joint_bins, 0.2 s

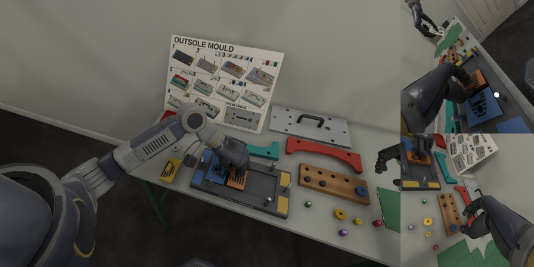R joints 67 59 -53 89 78 -92 -37, 489 -339 162, 0 0 -100, 70 71 0, 24, tips 15 27 124, 24 66 126, 6 66 125, -10 40 66, -21 39 59. L joints 43 45 -74 97 74 -74 -50, 430 32 55, 8 -10 -99, 0 99 -10, 7, tips 15 -37 123, 23 -59 124, 6 -59 124, -10 -43 56, -22 -42 51. Torso joints 570. Base. Camera 106 25 607, 60 22 -77, 34 -94 0

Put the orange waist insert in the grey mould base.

128 128 128 128 128 128 128 64 128 128 128 128 128 128 128 128 128 128 128 128 128 128 128 129 127 127 127 127 129 126 0 128 128 128 128 128 128 128 128 128 128 128 128 128 128 128 128 128 128 128
